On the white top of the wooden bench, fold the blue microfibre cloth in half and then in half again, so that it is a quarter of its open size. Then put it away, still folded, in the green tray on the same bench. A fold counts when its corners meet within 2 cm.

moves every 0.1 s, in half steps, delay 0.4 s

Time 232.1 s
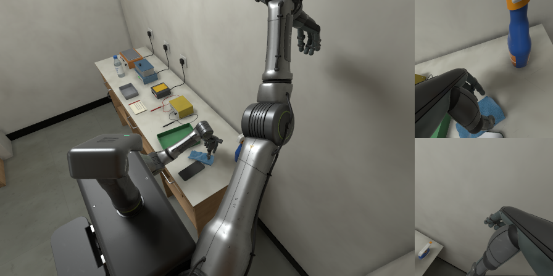C548 R565603430500600500583500556114t518487647i525624648m505625649r485625645l467623622e535608353 L499785470486595472458469415035t518481648i518408649m508448589r488452578l475454571e421753428

L509494489532490536500
L507496491531490538500
L507496491533490538500
L505496491533492538500
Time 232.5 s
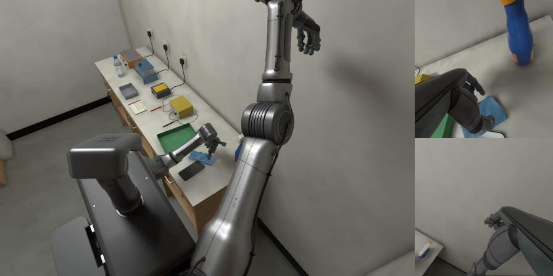C548 R565603430500600500583500556114t518487647i525624648m505625649r485625645l467623622e535608353 L499785470475595483465474410035t518481648i518408649m508448589r488452578l475454571e430755421

L505496491533492538500
L505496491533492538500
L507496491533492538500
L507498491532492536500
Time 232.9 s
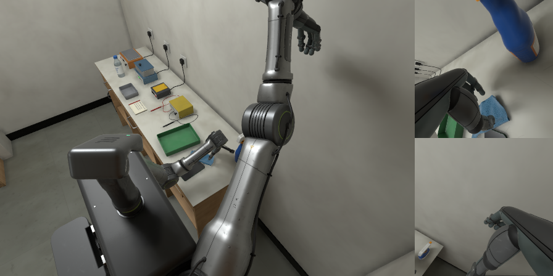C548 R565603430500600500583500556114t518487647i525624648m505625649r485625645l467623622e535608354 L499785470457590496475484405035t518481648i518408649m508448589r488452578l475454571e443758410

L505498493523496525500
hold
L500496496505500507500
hold
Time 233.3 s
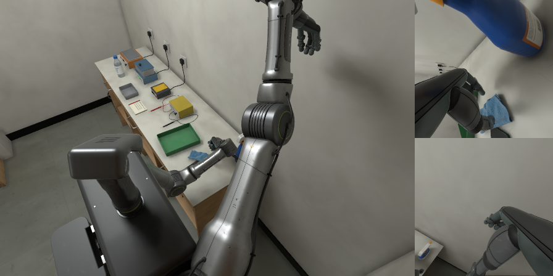C548 R565603430500600500583500556114t518487647i525624648m505625649r485625645l467623622e535608354 L499784470441581507481494402035t518481648i518408649m508448589r488452578l475454571e450758403

hold
hold
L498498498491504489500
L494496497483508478500
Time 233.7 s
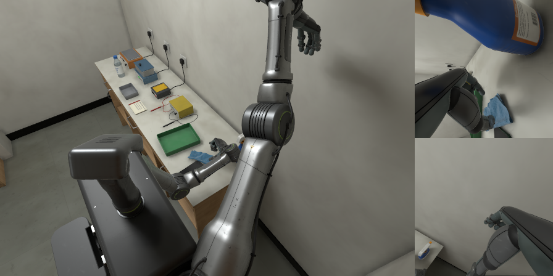C548 R565603430500600500583500556114t518487647i525624648m505625649r485625645l467623622e535608354 L499784470434574512482500402035t518481648i518408649m508448589r488452578l475454571e455757398

L492494499474510468500
L490494499470512464500
L492494501470512464500
L490496499468512464500
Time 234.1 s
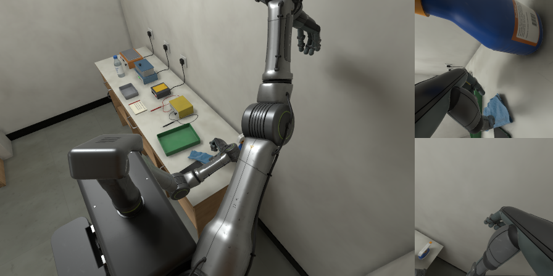C548 R566603430500600500583500556114t518487647i525624648m505625649r485625645l467623622e535608354 L500784470436576511482498402035t518481648i518408649m508448589r488452578l475454571e455757398

L492496499468512464500
L492496499468512464500
L490500501468510464500
L490502501468508464500
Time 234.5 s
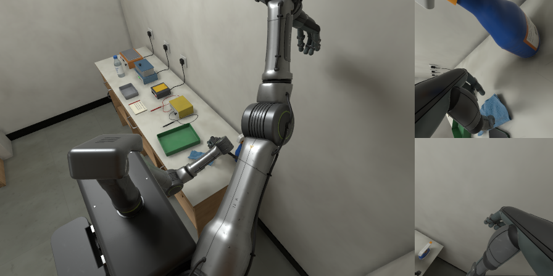C548 R565603430500600500583500556114t518487647i525624648m505625649r485625645l467623622e535608354 L499784470454589500473486405035t518481648i518408649m508448589r488452578l475454571e444758407

L488510500466506465500
L486516500466502467500
L486522496473500474500
L487524490
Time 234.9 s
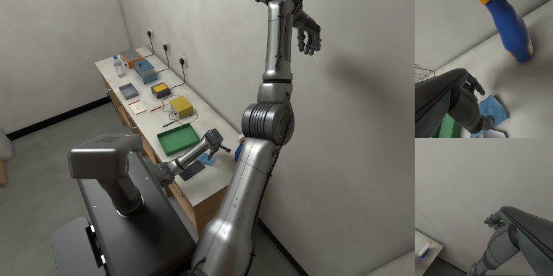C548 R566603430500600500583500556114t518487647i525624648m505625649r485625645l467623622e535608354 L499785469469595489464478409035t518481648i518408649m508448589r488452578l475454571e435757415

L493520489
L495516491
hold
hold
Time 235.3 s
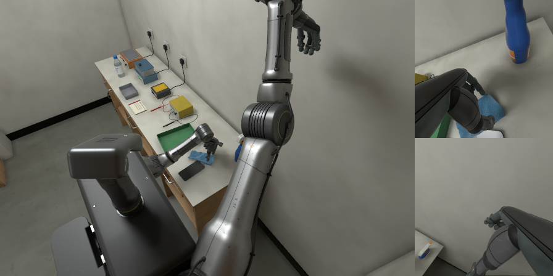C548 R565603430500600500583500556114t518487647i525624648m505625649r485625645l467623622e535608353 L497788469485595473458470414035t518481648i518408649m508448589r488452578l475454571e420754425

hold
hold
L506500497i499499500
L515500494
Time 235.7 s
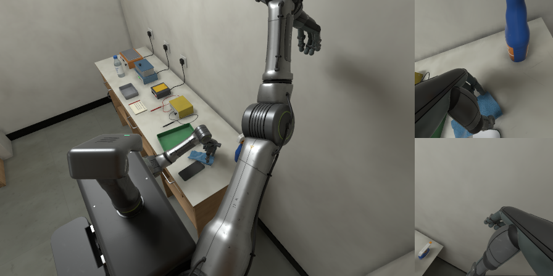C548 R566603430500600500583500556114t518487647i525624648m505625649r485625645l467623622e535608353 L497790468487595473458470415035t518481648i518408649m508448589r488452578l475454571e418755424

L525500493
L533500494
L538500499
L542500501i501497500
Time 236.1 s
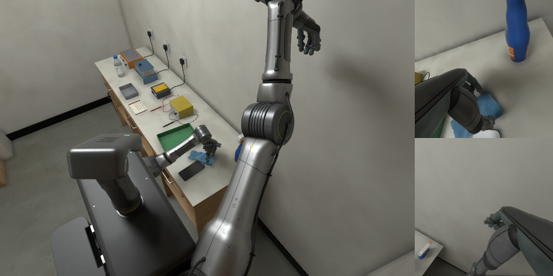C548 R565603430500600500583500556114t518487647i525624648m505625649r485625645l467623622e535608354 L497790468487595473458470415035t518481648i517409649m508448589r488452578l475454571e419755424

L546500506
L543500509
L531500508i500496501
L518500504
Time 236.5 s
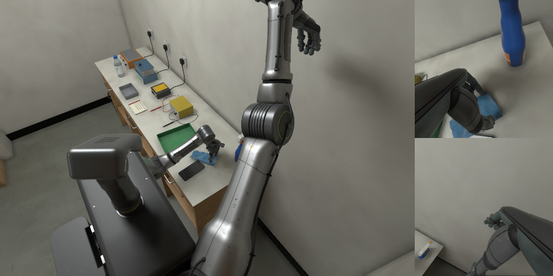C548 R565603430500600500583500556114t518487647i525624648m505625649r485625645l467623622e535608354 L503790468487595472458469415035t518481648i517409649m508448589r488452578l475454571e425755423

Li500496501
Li500495501
hold
Li500495500
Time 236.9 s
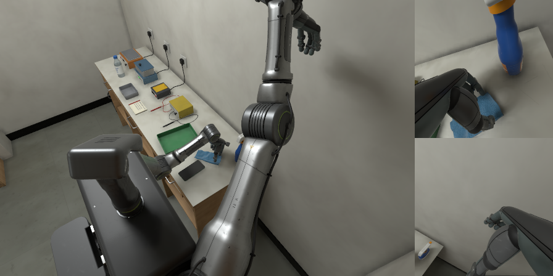C548 R566603430500600500583500556114t518487647i525624648m505625649r485625645l467623622e535608354 L509790469487595472458469415034t518481648i518409649m508448589r488452578l475454571e431754424

L500498498i500494500
L500492498
L500482500
L500468502
L498460504502508498500i500501500
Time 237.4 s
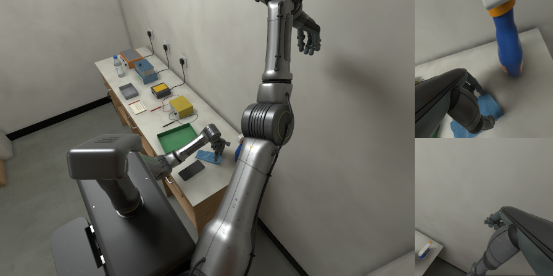C548 R565603430500600500583500556114t518487647i525624648m505625649r485625645l467623622e535608354 L509790470487595473458470415035t518481648i518409649m508448589r488452578l475454571e431754424

L492464503504520497500i500503500
L486472502507534495500i500504500
L482478502509540493500
L482480502509544491500
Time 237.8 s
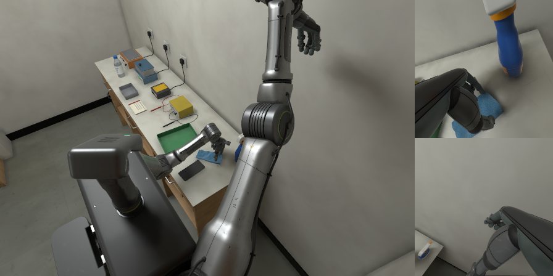C548 R566603430500600500583500556114t518487647i525624648m505625649r485625645l467623622e535608354 L509788470487595472458469415037t518481648i518403650m508448589r488452578l475454571e431753426

L482480502509546489500
L482482502509546489500
L484484502507546491500
L484484502505546491500
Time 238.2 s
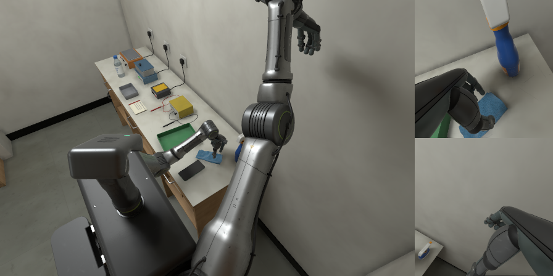C548 R565603430500600500583500556114t518487647i525624648m505625649r485625645l467623622e535608353 L507783471485597479443474422036t518481648i518407650m508448589r488452578l475454571e425752428

L486486502505546491500
L486488500503546490500
L486488502503546490500
L486490502501546490500
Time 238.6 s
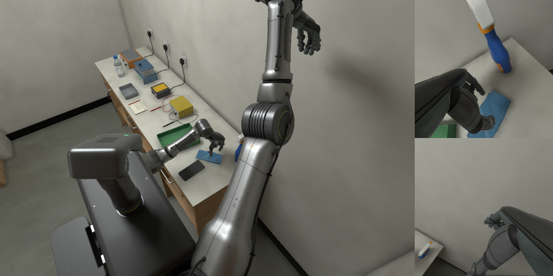C548 R565603430500600500583500556114t518487647i525624648m505625649r485625645l467623622e535608353 L505781472486598487424481438036t518481648i518407650m508448589r488452578l475454571e417750431

L486490502501546490500
L488490502501546492500
L488490500501546492500
L488490502499546492500
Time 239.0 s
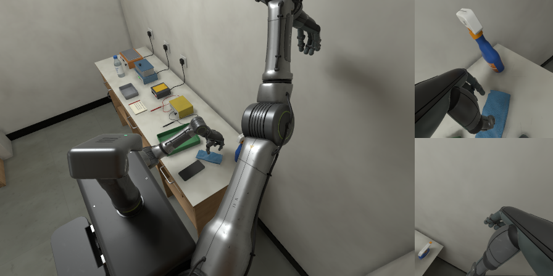C548 R565603430500600500583500556114t518487647i525624648m505625649r485625645l467623622e535608353 L503779473488599493410486460036t518481648i518407650m508448589r488452578l475454571e410747435

L490492501499546492500
L490492503499546492500
L490492503499546490500
L490492503499546490500
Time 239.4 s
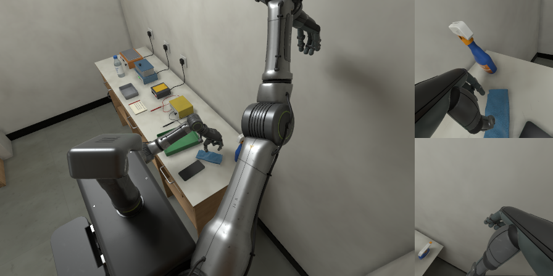C548 R565603430500600500583500556114t518487647i525624648m505625649r485625645l467623622e535608353 L501778474491600497402491484036t518481648i518407650m508448589r488452578l475454571e406744440

L488492502501546492500
L488492502501546492500
L488492502501546492500
L490494501499538492500
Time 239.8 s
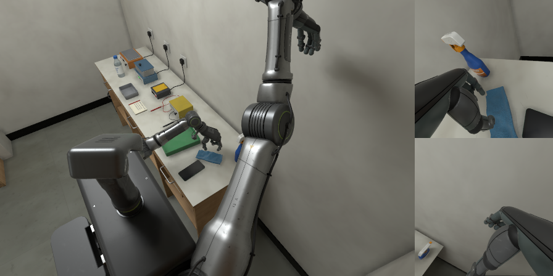C548 R565603430500600500583500556114t518487647i525624648m505625649r485625645l467623622e535608353 L499777475495600499401495510036t518481648i518407650m508448589r488452578l475454571e404740444

L494494499499526496500
L496496500500512498500
hold
hold
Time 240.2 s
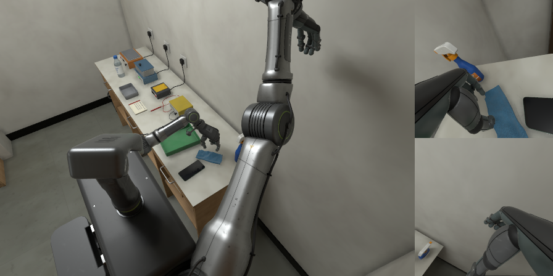C548 R565603430500600500583500556114t518487647i525624648m505625649r485625645l467623622e535608353 L498777475499600500406499535036t518481648i518407650m508448589r488452578l475454571e404737447

hold
L503510504500494502500t500502500i500498500
L507522511500486502500t500505500i500495500
L510532517500480502500t500508500i500492500
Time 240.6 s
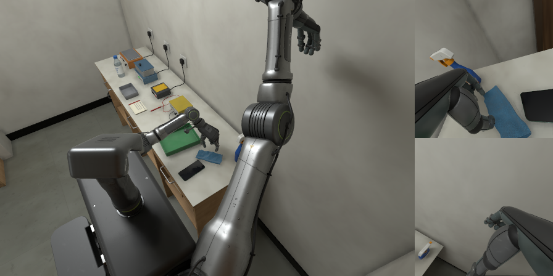C548 R565603430500600500583500556114t518487647i525624648m505625649r485625645l467623622e535608353 L497776476501600500409501542036t518481648i518407650m508448589r488452578l475454571e404737448

L510536519502478502500t500510500i500490500
L510538519502478502500t500511500i500489500
L510536517502480500500t500510500i500490500
L506524513502484500500t500507500
hold
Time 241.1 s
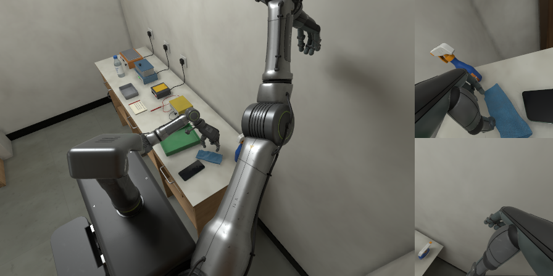C548 R565603430500600500583500556114t518487647i525624648m505625649r485625645l467623622e535608353 L498779478500600500407500537042t518486648i518403650m508448589r488452578l475454571e405738447

L500502500
hold
hold
hold
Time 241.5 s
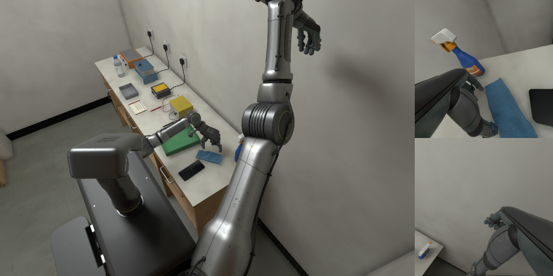C548 R565603430500600500583500556114t518487647i525624648m505625649r485625645l467623622e535608353 L500786481499600500403499526062t518498648i518390650m508448589r488452578l475454571e407740445

hold
L500514498
L502528496500498500500
L501534494
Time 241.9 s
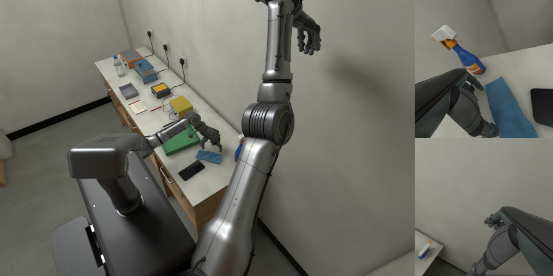C548 R565603430500600500583500556114t518487647i525624648m505625649r485625645l467623622e535608353 L500786481499600500403499525063t518499648i518389650m508448589r488452578l475454571e407740444

L499528492
L497520492
L497514494
hold
L499504496t500498500i500499500
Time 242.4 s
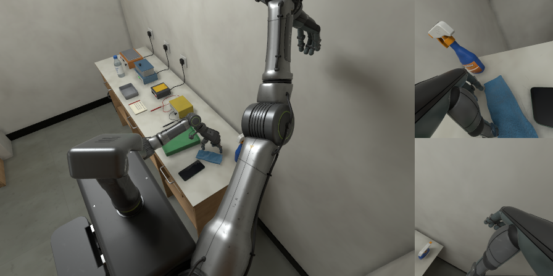C548 R565603430500600500583500556114t518487647i525624648m505625649r485625645l467623622e535608353 L500790481499600500403499524063t518499648i518389650m508448589r488452578l475454571e408742443

Lt500494500i500503500m500500498r500500499l500500499
Lt500490501i500508501m500500496r500500496l501500497
Lt500490501i500509501
Lt500494500i500506500m500500496r500500497l501499497
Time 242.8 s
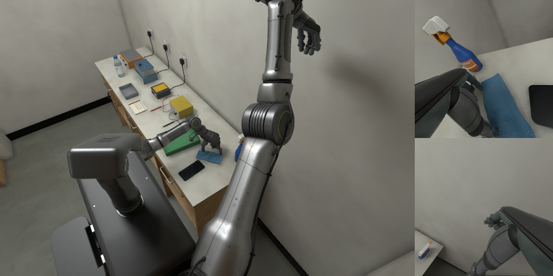C548 R565603430500600500583500556114t518487647i525624648m505625649r485625645l467623622e535608353 L500793481499600500403499524063t518499648i518389650m508448589r488452578l475454571e407742442

Lt500499500i500501500m500500496r500500497l501500497
Lm500500496r500500497l500500497
Li500500499r500499498l500499498
hold
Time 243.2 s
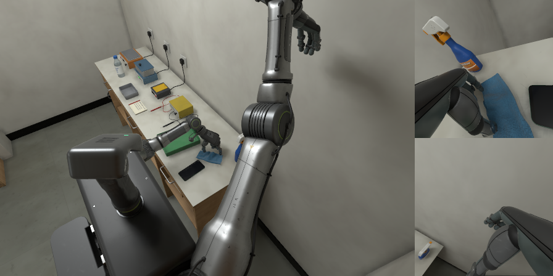C548 R565603430500600500583500556114t518487647i525624648m505625649r485625645l467623622e535608353 L500793480499600500403499524051t518491649i518395650m508448585r488452575l475454568e407743442

Lt500505500i500496500m500500502r500500502l500500501
Lt500512500i500490501m500500506r500501505l500501504
Lt500515499i500488500m500500507r500501506l500501505
Lt500513499i500490499r500500505
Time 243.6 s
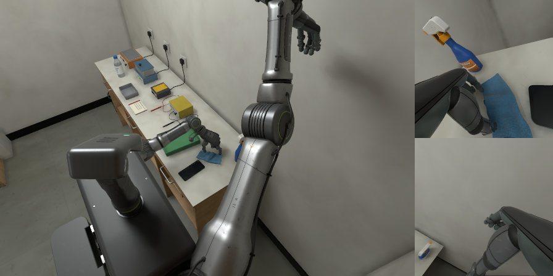C548 R565603430500600500583500556114t518487647i525624648m505625649r485625645l467623622e535608353 L500793480499600500403499524050t518490649i518396649m508448581r488451572l475452565e408743442

Lt500509499i501494499
Lt500506499i501495499m500500501
hold
hold
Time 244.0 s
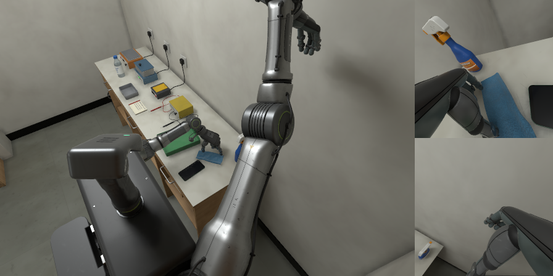C548 R565603430500600500583500556114t518487647i525624648m505625649r485625645l467623622e535608353 L500793480499600500403499524070t518504648i517384650m508448587r488452578l474453570e407743442

Lt500494501i500505501r500500499
Lt501489502i500510502m500500497r500500496l501500497
Lt500489502m500500496
Lt500494501i500506501r500500496l501499497
Lt500499500i500501500m500500496r500500497l501499497
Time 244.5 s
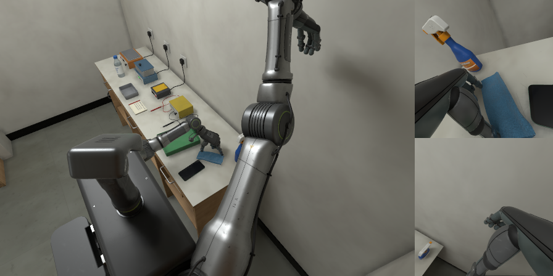C548 R565603430500600500583500556114t518487647i525624648m505625649r485625645l467623622e535608353 L500793480499600500403499524077t518510647i518380649m508448588r488452579l474453571e407743441

Lt500501500i500499500m500500496r500500497l500499497
Lt500502500r500499498l500500499
L498496498i500498499m500499500r500499500l500500501
L498492498t500502499m500500502r500500502
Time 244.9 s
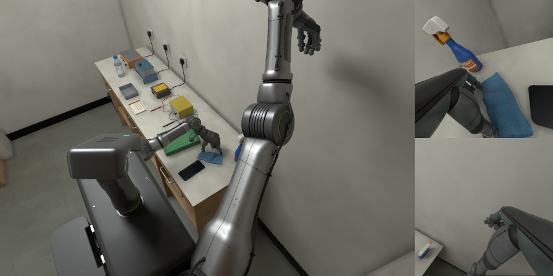C548 R565603430500600500583500556114t518487647i525624648m505625649r485625645l467623622e535608353 L500793480499600500403499524064t518500649i518388650m508448584r488452574l475453567e407743441

L498482498m500500503r500500503l500501502
L500472498m500500503l500501502
L500460498t500502500i500499500m500500505r500500505l500501504
L500450498t500503500i500497500r500500502l500500502
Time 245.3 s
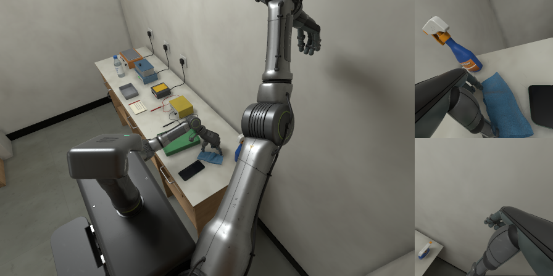C548 R565603430500600500583500556114t518487647i525624648m505625649r485625645l467623622e535608353 L500793480499600500403499524067t518502649i518386650m508448581r489451573l475452566e407743442

L502448500500502498500t500503500r500500502l500500502
L508450503500506498500r500500501
L510464503498508498500
hold
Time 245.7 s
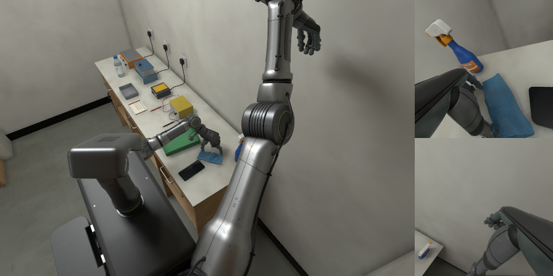C548 R565603430500600500583500556114t518487647i525624648m505625649r485625645l467623622e535608353 L500789480499600500403499524070t518504648i518385649m508448586r489452577l474454569e406741443

hold
hold
hold
L503502494500498498500t500498500i500502500
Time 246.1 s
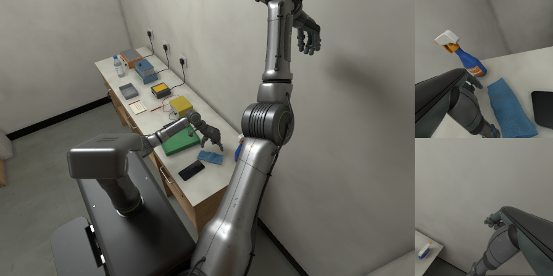C548 R565603430500600500583500556114t518487647i525624648m505625649r485625645l467623622e535608353 L501782481500600500404500527073t518506648i518382649m508448588r489452578l474453570e407738446

L505510493500494498500t500494500i500506500
L507516491500492500500t500491500i500509500
L509516491502492500500t500490500i500510500
L509516491502492500500t500489500i500510500
